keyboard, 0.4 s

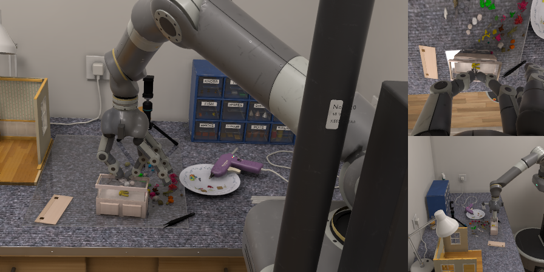R -148 649 1133, 0 100 0, 100 0 -2, 0, tips 0 -13 175, 30 109 169, 0 10 178, -30 109 168. Camera 767, 3 43 90, 100 -8 0

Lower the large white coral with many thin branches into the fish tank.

> f32
